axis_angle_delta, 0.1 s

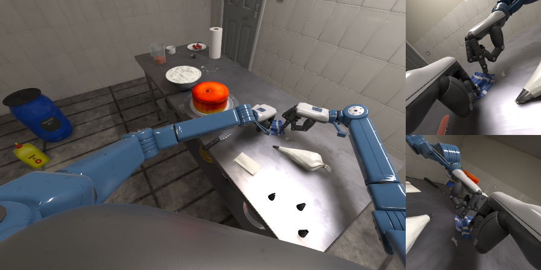R 824 -262 44, 8 48 -88, 35 81 47, 0, tips 30 62 114, 25 65 176, 9 62 105, -14 57 94, -32 55 85. L 820 -182 18, 24 -29 -93, -78 51 -36, 0, tips 30 -63 114, 26 -58 172, 8 -62 105, -14 -57 94, -31 -55 84. Camera 135 16 654, 65 16 -75, 23 -97 0

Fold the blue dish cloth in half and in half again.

right position: -0.1 0.3 -1.6; rotation: 0.94 -0.32 0.09 1.1; thumb: 0.0 0.0 0.0; index: 0.0 0.2 0.1; middle: 0.0 0.0 0.0; ring: 0.0 0.0 0.0; little: 0.0 0.0 0.0
left position: 0.0 0.1 -0.3; rotation: 0.81 0.59 0.06 0.2; thumb: 0.0 0.0 0.0; index: 0.0 0.1 -0.1; middle: 0.0 0.0 0.0; ring: 0.0 0.0 0.0; little: 0.0 0.0 0.0
